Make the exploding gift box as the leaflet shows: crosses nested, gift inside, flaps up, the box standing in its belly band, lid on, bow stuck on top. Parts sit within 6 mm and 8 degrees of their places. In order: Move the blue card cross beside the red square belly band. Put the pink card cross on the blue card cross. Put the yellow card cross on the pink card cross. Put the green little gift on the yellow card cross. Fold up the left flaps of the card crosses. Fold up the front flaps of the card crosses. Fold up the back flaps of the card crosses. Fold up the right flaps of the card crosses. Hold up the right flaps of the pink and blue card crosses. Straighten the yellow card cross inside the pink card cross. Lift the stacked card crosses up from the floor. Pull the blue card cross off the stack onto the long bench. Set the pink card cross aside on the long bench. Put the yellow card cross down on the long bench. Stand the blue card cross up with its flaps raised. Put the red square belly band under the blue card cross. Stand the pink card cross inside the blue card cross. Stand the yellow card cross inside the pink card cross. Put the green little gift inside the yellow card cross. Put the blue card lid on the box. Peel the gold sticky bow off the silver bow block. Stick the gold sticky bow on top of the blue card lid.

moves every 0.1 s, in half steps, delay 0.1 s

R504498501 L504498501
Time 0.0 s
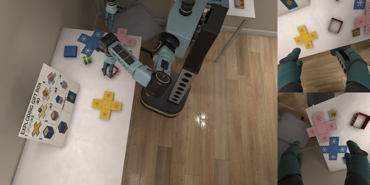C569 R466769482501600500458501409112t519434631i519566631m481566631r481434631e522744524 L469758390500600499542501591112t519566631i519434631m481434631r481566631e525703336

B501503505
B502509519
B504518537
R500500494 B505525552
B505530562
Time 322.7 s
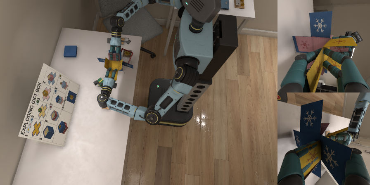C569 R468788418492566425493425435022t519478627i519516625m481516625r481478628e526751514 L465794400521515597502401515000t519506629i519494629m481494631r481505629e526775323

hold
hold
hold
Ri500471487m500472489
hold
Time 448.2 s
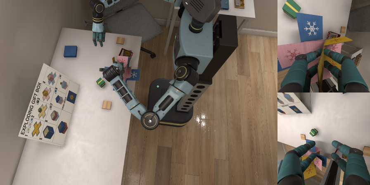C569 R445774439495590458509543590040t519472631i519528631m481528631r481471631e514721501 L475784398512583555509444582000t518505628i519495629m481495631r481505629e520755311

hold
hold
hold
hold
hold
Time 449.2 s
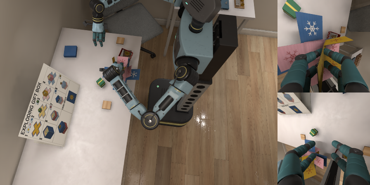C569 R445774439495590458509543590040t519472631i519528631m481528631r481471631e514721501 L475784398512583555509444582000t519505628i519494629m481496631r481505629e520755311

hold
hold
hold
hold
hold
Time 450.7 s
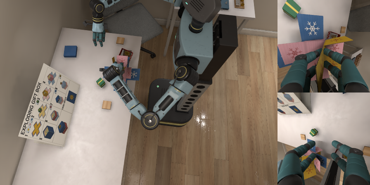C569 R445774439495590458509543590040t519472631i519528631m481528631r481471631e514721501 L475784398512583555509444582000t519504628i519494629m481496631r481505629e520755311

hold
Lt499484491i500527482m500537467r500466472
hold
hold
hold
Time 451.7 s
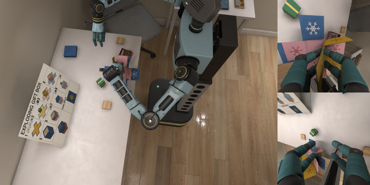C569 R445774439495590458509543590040t519472631i519528631m481528631r481471631e514721501 L475784398512583555509444582000t519504628i519494629m481495631r481505629e520755311

hold
hold
hold
hold
hold
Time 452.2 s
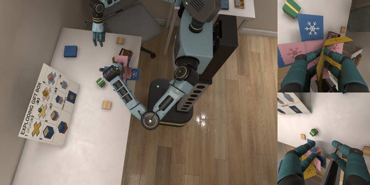C569 R445774439495590458509543590040t519472631i519528631m481528631r481471631e514721501 L475784398512583555509444582000t519504628i519494629m481495631r481505629e520755311

L502502501
L502506501
L502510501
L503512499
L503514499
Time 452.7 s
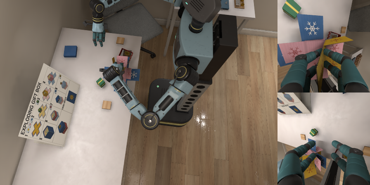C569 R445774439495590458509543590040t519472631i519528631m481528631r481471631e514721501 L475785398512583555509444582000t519504628i519494629m481495631r481505629e520755311

L503514499
L502514501
L502514501
L502514501
L503514499
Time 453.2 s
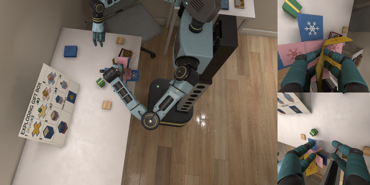C569 R445774439495590458509543590040t519472631i519528631m481528631r481471631e514721501 L475789398512582555509444582000t518504628i519494629m481495631r481505629e521756311

L503514499
L504514501
L503514502
L503514502
L502514501
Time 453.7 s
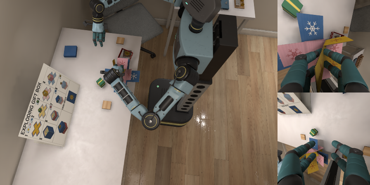C569 R445774439495590458509543590040t519472631i519528631m481528631r481471631e514721501 L475792398512582555509444582000t518504628i519494629m481495631r481505629e521757311

L502514501
L504514501
L504514501
L504514501
L502514501
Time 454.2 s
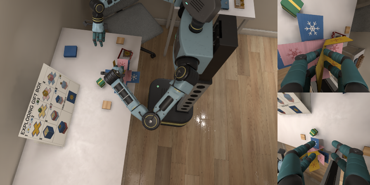C569 R445774439495590458509543590040t519472631i519528631m481528631r481471631e514721501 L476795398512582555509444582000t518504628i519494629m481495631r481505629e522758311

L502514501
L502514501
L502514501
L503500499
Lt500482489i500530477m500535472r500468476
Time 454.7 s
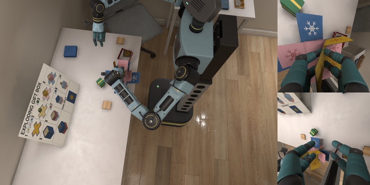C569 R445774439495590458509543590040t519472631i519528631m481528631r481471631e514721500 L476797398512582555509443582000t518505628i519495629m481496630r481506629e522758311

hold
hold
L502500501
hold
hold
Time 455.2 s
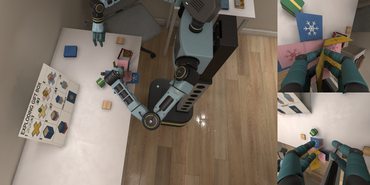C569 R445774439495590458509543590040t519472631i519528631m481528631r481471631e514721500 L475797398512582555509444582000t518505628i519495629m481496630r481506629e522758311

hold
hold
hold
hold
hold
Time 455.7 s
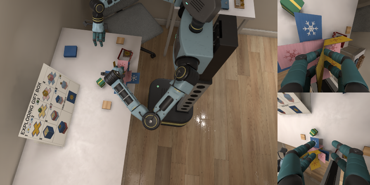C569 R445774439495590458509543590040t519472631i519528631m481528631r481471631e514721500 L475797398512583555509444582000t518505628i519495629m481496630r481506629e522758312

hold
hold
hold
hold
hold
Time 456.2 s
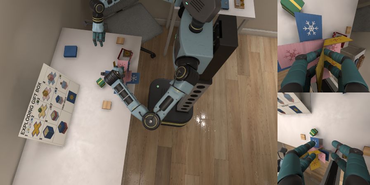C569 R445774439495590458509543590040t519472631i519528631m481528631r481471631e514721500 L475797398512583555509444582000t518505628i519495629m481496630r481506629e522758312

hold
hold
hold
hold
hold
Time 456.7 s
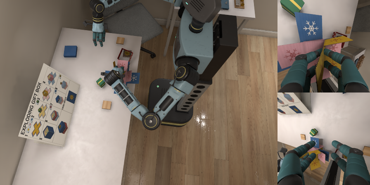C569 R445774439495590458509543590040t519472631i519528631m481528631r481471631e514721500 L475797398512583555509444582000t518505628i519495629m481496630r481506629e522758312

hold
hold
hold
hold
hold
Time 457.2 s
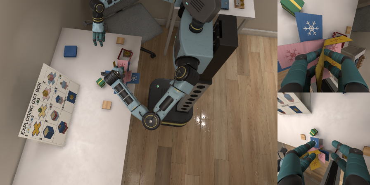C569 R445774439495590458509543590040t519472631i519528631m481528631r481471631e514721500 L475797398512582555509444582000t518505628i519495629m481496630r481506629e522758312

hold
hold
hold
hold
hold
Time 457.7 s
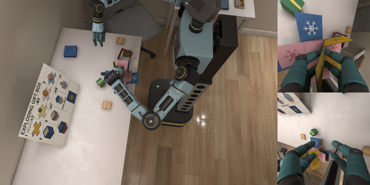C569 R445774439495590458509543590040t519472631i519528631m481528631r481471631e514721500 L475797398512582555509444582000t518505628i519495629m481496630r481506629e522758312

hold
hold
hold
hold
hold
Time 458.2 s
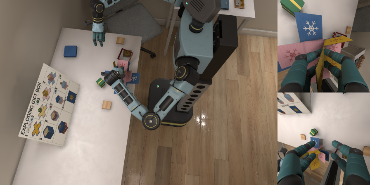C569 R445774439495590458509543590040t519472631i519528631m481528631r481471631e514721500 L475797398512583555509444582000t518505628i519495629m481496630r481506629e522758312

hold
hold
hold
hold
hold
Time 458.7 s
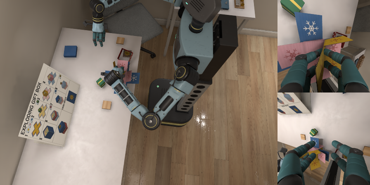C569 R445774439495590458509543590040t519472631i519528631m481528631r481471631e514721500 L475797398512583555509444582000t518505628i519495629m481496630r481506629e522758312

hold
hold
hold
hold
hold
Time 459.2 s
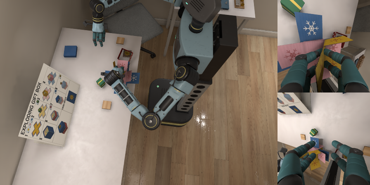C569 R445774439495590458509543590040t519472631i519528631m481528631r481471631e514721500 L475797398512583555509444582000t518505628i519495629m481496630r481506629e522758312

hold
hold
hold
hold
hold
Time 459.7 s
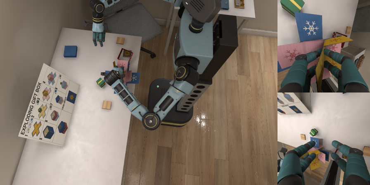C569 R445774439495590458509543590040t519472631i519528631m481528631r481471631e514721500 L475797398512583555509444582000t518505628i519495629m481496630r481506629e522758312

hold
hold
hold
Li500529478m500535471
hold
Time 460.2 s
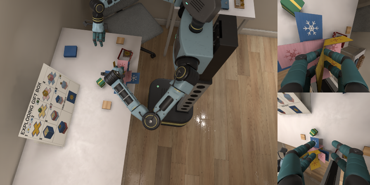C569 R445774439495590458509543590040t519472631i519528631m481528631r481471631e514721500 L475797398512583555509444582000t518505628i519495629m481496630r481506629e522758312

hold
hold
hold
hold
hold
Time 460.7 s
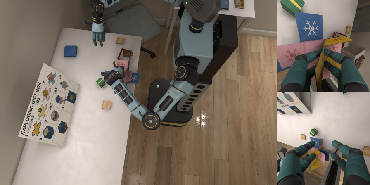C569 R445774439495590458509543590040t519472631i519528631m481528631r481471631e514721500 L475797398512583555509444582000t518505628i519495629m481496630r481506629e522758312

hold
hold
hold
hold
hold
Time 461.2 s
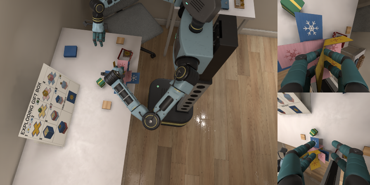C569 R445774439495590458509543590040t519472631i519528631m481528631r481471631e514721500 L475797398512583555509444582000t518505628i519495629m481496630r481506629e522758312

hold
hold
hold
hold
hold
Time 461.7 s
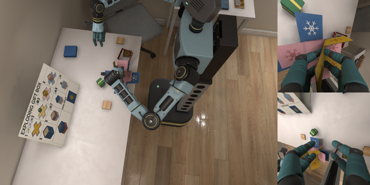C569 R445774439495590458509543590040t519472631i519528631m481528631r481471631e514721500 L475797398512583555509444582000t518505628i519495629m481496630r481506629e522758312

hold
R503500499t500504500i500496500m500495500r500504500
R504504498 L502500504
R508506495502500501500t500504500i500496500m500495500r500504500
R509508494503500499500t500504500i500496500m500495500r500504500 L502502504
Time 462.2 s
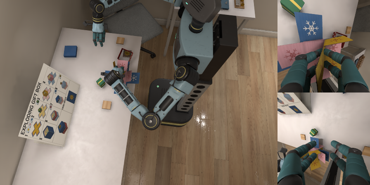C569 R445775439495590458509543590034t519475631i519525631m481524631r481474631e514721500 L475797398512583555509444582000t518505628i519495629m481496630r481506629e522758312

R510510492t500504500i500496500m500495500r500504500 L502502504
R508510491503500499500t500504500i500496500m500495500r500504500 L502502504
R508510491t500504500i500496500m500495500r500504500 L502502504
R508510491t500504500i500496500m500495500r500504500 L502502504
R502500501t500504500i500496500m500495500r500504500 L502500501
